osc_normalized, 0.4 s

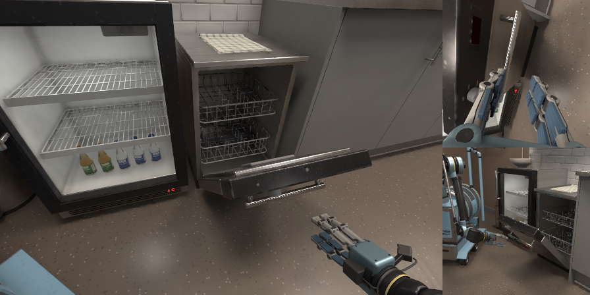R 586 663 412, -64 65 -41, 29 -29 -91, 46. Camera 461 268 913, -34 71 -61, 89 46 3

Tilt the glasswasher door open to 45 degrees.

done
